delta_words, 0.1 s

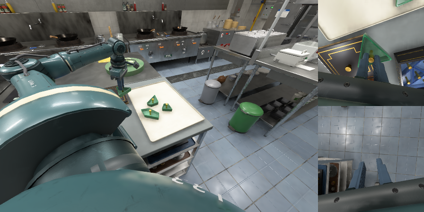R 479 285 41, 32 91 27, 64 0 -77, 25. L -210 339 535, -12 99 2, -11 1 -99, 12. Base. Head 50 42. Camera 1304, 0 67 74, 100 0 0

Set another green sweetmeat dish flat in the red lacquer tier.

R right 0 L left 66 away 13 tipaway 0 close 12 B500500500
